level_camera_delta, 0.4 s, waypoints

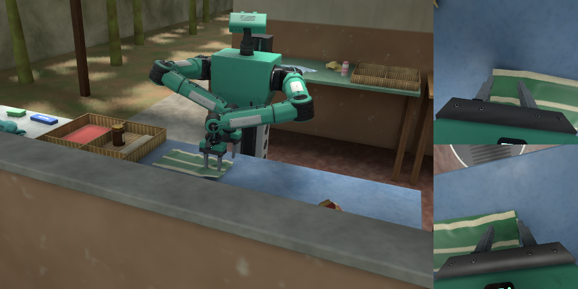R 72 851 1772, -3 100 1, 92 3 -40, 50. L 3 851 1634, 0 100 1, -92 0 40, 50. Base. Camera 903, 1 41 91, 100 -2 0

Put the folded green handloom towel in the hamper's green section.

R502534503500500501500 L501536500499499500500 B500500500
